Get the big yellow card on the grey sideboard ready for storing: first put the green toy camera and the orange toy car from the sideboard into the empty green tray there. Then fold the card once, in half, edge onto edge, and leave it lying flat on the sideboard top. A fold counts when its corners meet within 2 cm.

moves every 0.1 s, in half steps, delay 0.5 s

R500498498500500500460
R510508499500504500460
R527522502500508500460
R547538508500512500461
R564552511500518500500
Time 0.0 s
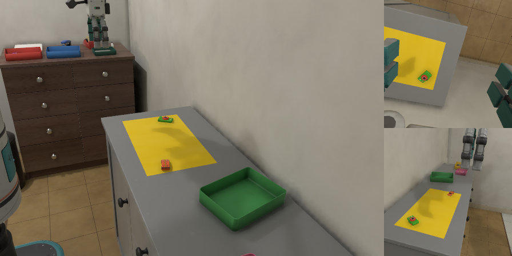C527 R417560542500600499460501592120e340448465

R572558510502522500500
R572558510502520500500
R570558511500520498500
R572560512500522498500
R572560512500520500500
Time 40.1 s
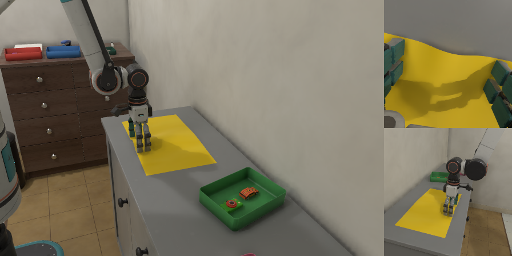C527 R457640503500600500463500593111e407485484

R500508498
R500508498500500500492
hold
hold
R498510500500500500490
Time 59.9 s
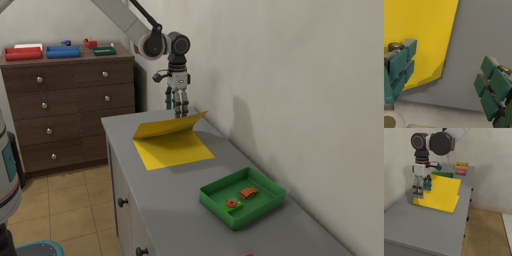C527 R491618525500600500463500593081e405484488

R498522498
R500514498
R500510498
R500512498
hold
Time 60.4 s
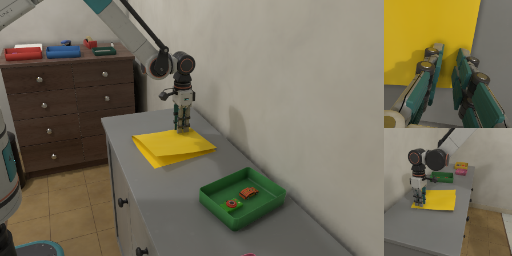C527 R495635526500600500462500593009e413497491

hold
hold
hold
R500494498
R498474500
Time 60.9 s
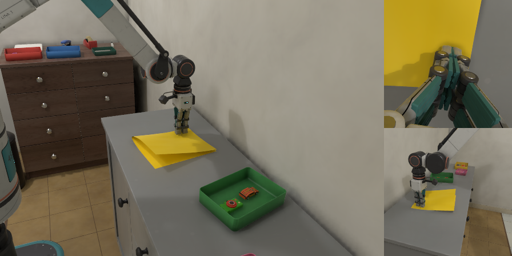C527 R495637526500600500462500593000e415500492

R493454511500498498500
R487450520
R487484520500498500500
R494522515
R499534508
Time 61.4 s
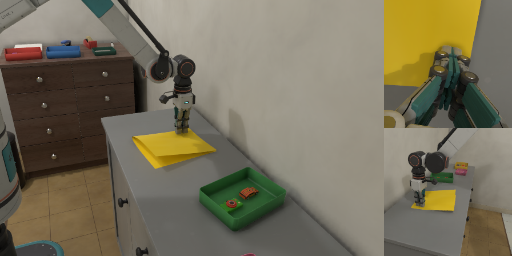C527 R495636526500600500462500593000e415499492

R498526500
R496516499
R498512498
R500510498
R500512498
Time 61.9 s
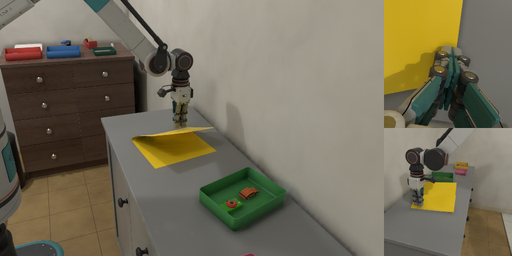C527 R493634531500600499461501592000e412496493

hold
hold
R500512498502500500500
hold
hold
